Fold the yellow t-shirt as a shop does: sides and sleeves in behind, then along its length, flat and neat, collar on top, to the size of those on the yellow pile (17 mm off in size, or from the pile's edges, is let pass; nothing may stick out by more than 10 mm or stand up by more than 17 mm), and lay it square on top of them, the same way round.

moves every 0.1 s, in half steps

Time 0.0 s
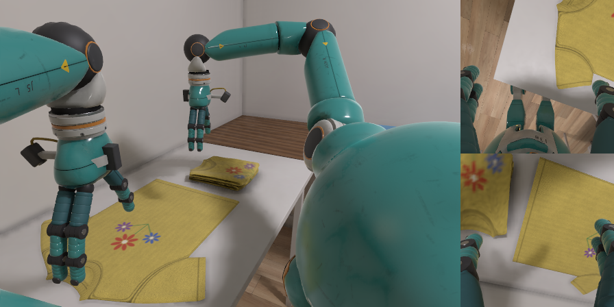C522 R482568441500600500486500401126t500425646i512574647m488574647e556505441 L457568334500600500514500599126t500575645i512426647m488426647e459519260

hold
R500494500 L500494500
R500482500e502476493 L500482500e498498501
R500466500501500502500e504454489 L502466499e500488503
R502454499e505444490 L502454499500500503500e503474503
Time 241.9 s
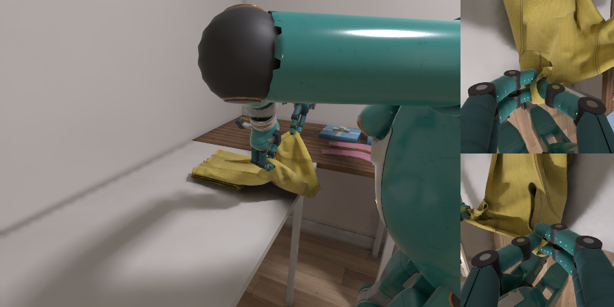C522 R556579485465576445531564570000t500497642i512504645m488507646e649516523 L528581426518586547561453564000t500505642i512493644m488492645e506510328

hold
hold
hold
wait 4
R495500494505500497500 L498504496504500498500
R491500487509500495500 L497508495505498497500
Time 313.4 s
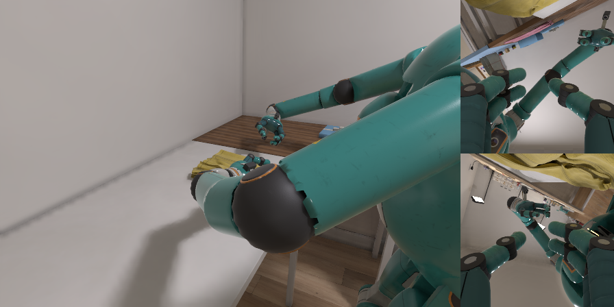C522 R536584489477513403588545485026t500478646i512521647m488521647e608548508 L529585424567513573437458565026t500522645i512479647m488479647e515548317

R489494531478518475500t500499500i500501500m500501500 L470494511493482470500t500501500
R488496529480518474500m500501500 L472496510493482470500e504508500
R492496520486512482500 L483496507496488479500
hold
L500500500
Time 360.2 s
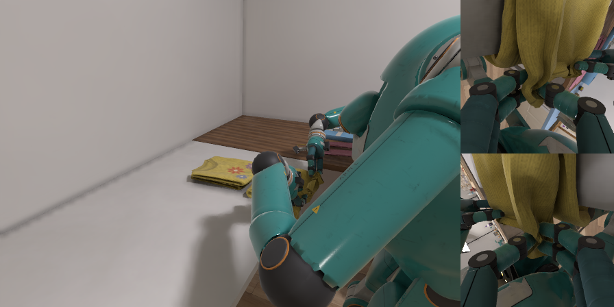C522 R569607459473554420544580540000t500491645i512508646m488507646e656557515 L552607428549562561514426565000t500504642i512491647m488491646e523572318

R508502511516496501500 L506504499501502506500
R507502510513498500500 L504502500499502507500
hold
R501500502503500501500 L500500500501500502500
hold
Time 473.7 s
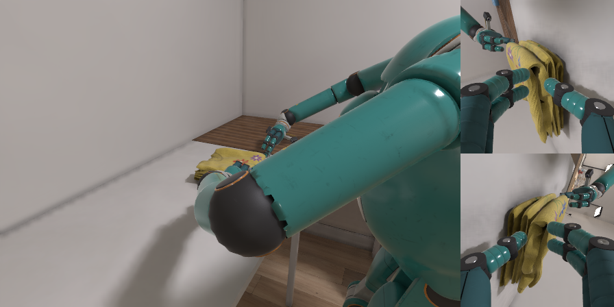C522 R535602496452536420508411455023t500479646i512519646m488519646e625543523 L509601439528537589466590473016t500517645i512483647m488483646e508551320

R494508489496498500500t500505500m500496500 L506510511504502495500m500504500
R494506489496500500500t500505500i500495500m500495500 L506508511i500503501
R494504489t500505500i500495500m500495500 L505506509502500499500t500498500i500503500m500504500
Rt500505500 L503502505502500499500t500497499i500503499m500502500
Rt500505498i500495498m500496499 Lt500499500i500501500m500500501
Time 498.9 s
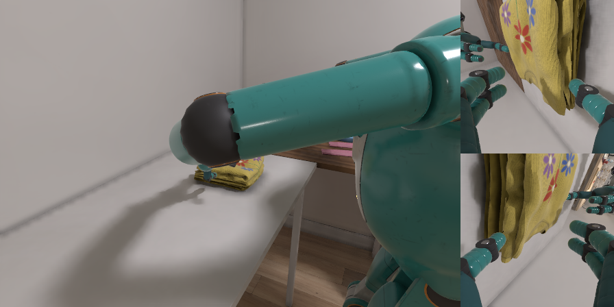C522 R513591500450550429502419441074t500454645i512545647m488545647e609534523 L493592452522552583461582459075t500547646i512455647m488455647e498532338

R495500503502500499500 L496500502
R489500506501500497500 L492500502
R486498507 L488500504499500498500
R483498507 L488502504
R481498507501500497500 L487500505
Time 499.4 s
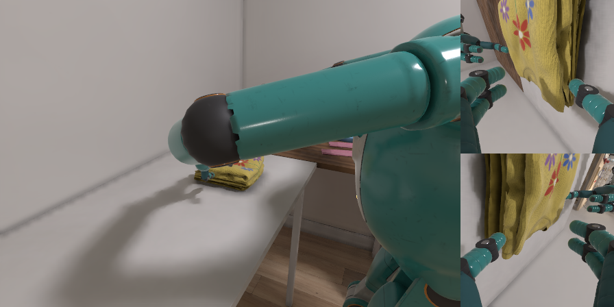C522 R510591502450551430501419441074t500454645i512545647m488545647e606534521 L491592453522552583462583458075t500547646i512455647m488455647e498533339

R483500507 L488500504
R483500507 L487500505
R480500506499500498500 L487500505
R479500504 L486500503
R480500501501502497500 L487500505499500498500
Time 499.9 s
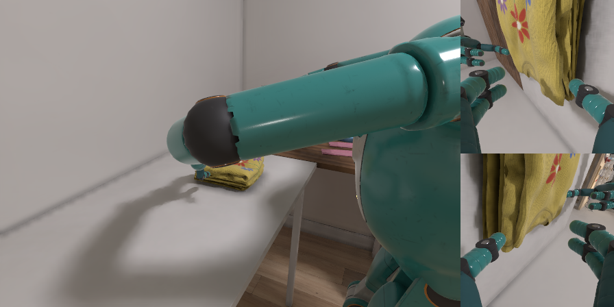C522 R505591503451551429499419442074t500454645i512545647m488545647e599535518 L487592454522552583462583459075t500547646i512455647m488455647e498534341

R482502500 L487500505
R482500500 L488498506
R482502496 L486500507
R481502490 L486498507
R485508488 L488500506
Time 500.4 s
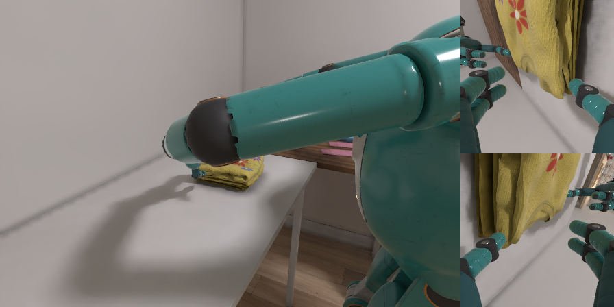C522 R500591502451552430498419441074t500454645i512545647m488545647e593536515 L484592456522552583463583458075t500547646i512455647m488455647e499535344

R488510486 L488500506
R493516490 L489500506
R494518489 L489500506
R495514487 L491500505
R494508488 L491500505
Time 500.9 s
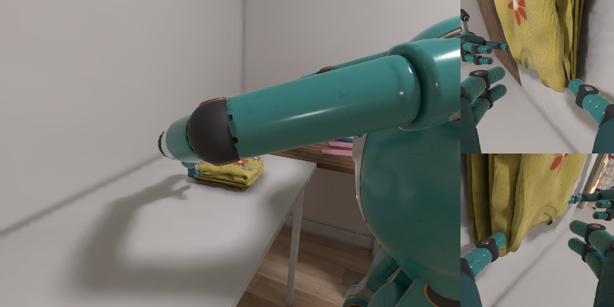C522 R498595499451552430498419441074t500454645i512545647m488545647e591538513 L481592457522552582462583458075t500547646i512455647m488455647e499536347

R493506486 L491498505
R493506486 L494500505
R492502484 L497500511
R492502484 L499500512
R493502486 L500500509
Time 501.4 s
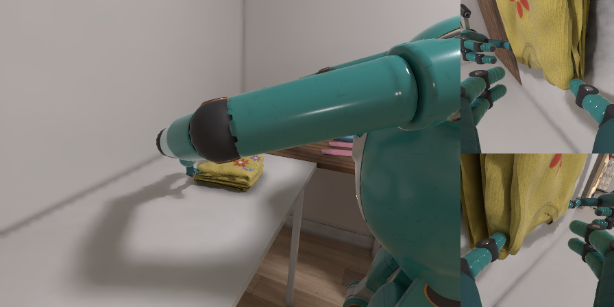C522 R496596495451552430498419441074t500454645i512545647m488545647e590539512 L479592460522552583462583458075t500547646i512455647m488455647e499536349

R495502487 L499500507
hold
R499500498
hold
hold
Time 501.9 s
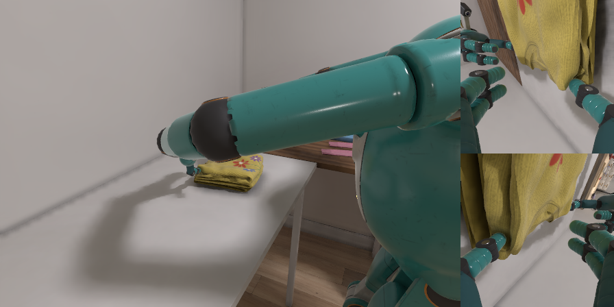C522 R495596494451552430498419441074t500454645i512545647m488545647e590539512 L479592461522552583462583458075t500547646i512455647m488455647e499536350

R500494500498498501500 L498500496
R501490502 L495500491
R502488504498500501500 L494498489
R504490507498500501500 L496498488
R506494511 L497498490
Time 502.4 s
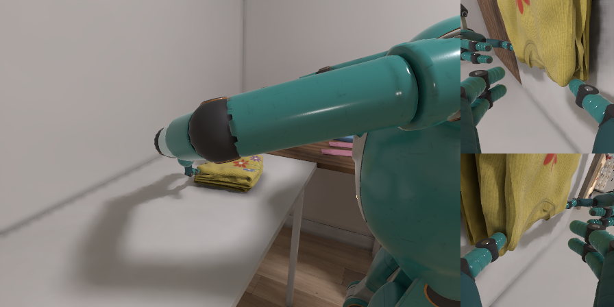C522 R496594495451551429499419442074t500454645i512545647m488545647e590538512 L478592458522552583462583458075t500547646i512455647m488455647e499536349

R507496514 L500498491
R511496517 L501494493
R515496519 L503492492497500499500
R515494519 L505488493
R513492516 L508486494498500501500
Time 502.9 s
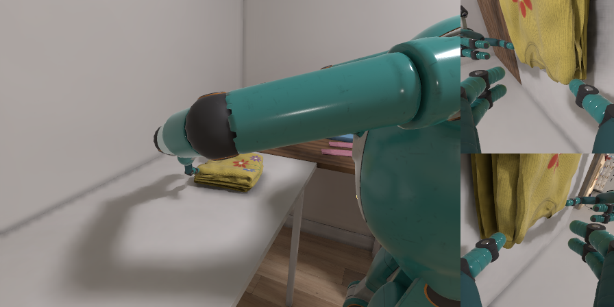C522 R499592499451551429499419442074t500454645i512545647m488545647e592537514 L479590456522553582463582457075t500547646i512455647m488455647e498534346

R513490511 L510486493
R514486509 L510484493496498502500
R514482506502502499500 L511486494
R514482502504502498500 L509486495496500502500
R515482499504500498500 L510490497
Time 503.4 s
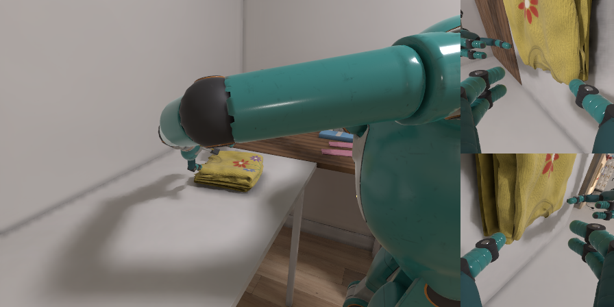C522 R503589501451552430498419441074t500454645i512545647m488545647e597534518 L481586455521555581462581455075t500547646i512455647m488455647e497528343

R514482497504500498500 L508490498496500502500
R513486495504502498500 L511492499496498500500
R511486492504502498500 L512488501496498500500
R511488490504500498500 L512492501496500502500e499488498
R508488489504500498500 L510490502496500502500
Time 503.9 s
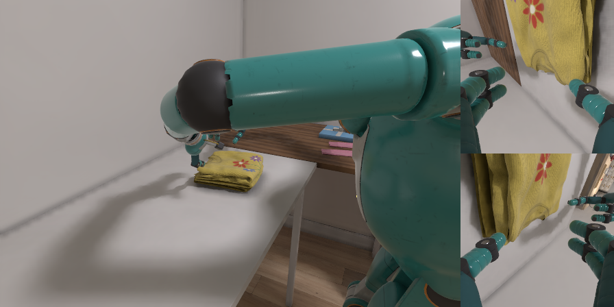C522 R506585500451555433496421438074t500454645i512545647m488545647e603528521 L484583455519558579461579452074t500547646i512455647m488455647e497523343

R505490488504502498500 L510494502
R506490490505502497500 L508492503498500501500
R506494490 L508496503496500502500
R504496491504500498500e504482503 L506496503
R502498495 L505498502
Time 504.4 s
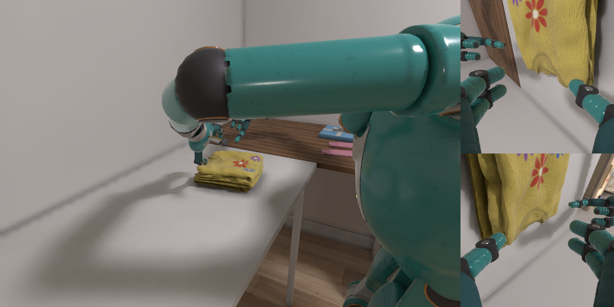C522 R508583497452559435494424435074t500454645i512545647m488545647e605524523 L486582455519560578460577450074t500547646i512455647m488455647e496519343

L502498499
hold
hold
R500504500 L499506498
R498506501498500501500 L499510494
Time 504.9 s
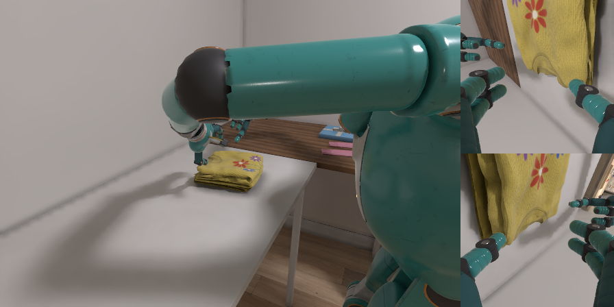C522 R507583497452559435494424435074t500454645i512545647m488545647e605524523 L486583455519560578460577450074t500547646i512455647m488455647e496519343

R494508501 L498516492502500499500
R492508502 L495516491504500498500
R493508504498500501500 L497520490504500498500
R493508504 L498520492
R495508503498498501500 L499524494504500498500
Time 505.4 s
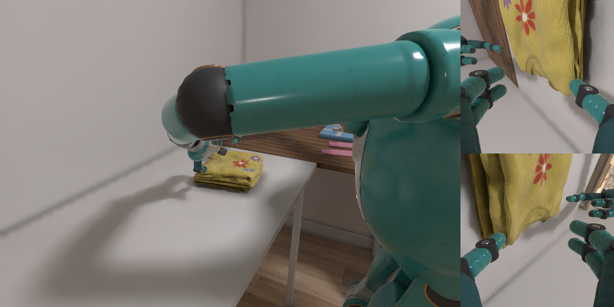C522 R506585497452558434494423437074t500454645i512545647m488545647e603526522 L486587452519558579461579452074t500547646i512455647m488455647e497525341

R494508501498498501500 L500522496504502498500
R494510501498500501500 L500526496504502498500
R493510499496500502500 L500526500504500500500
R496512500 L503528501506500499500
R496510500498500501500 L503528501505502497500
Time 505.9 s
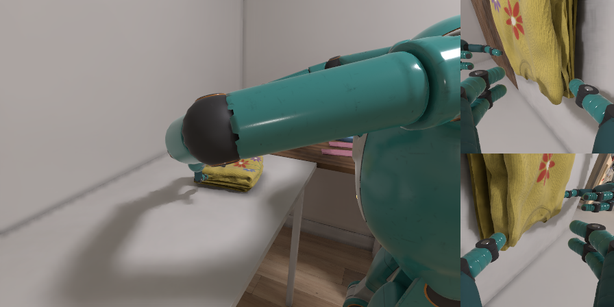C522 R504588497452556433496421438074t500454645i512545647m488545647e601530520 L486594452521554581462581456074t500547646i512455647m488455647e498533340

R495510498498500501500 L500528500504502498500
R495510496496498502500 L503526501504500498500
R495508496 L504520503
R497508495498500501500 L503514505502500499500
R497508495498500501500 L506506511
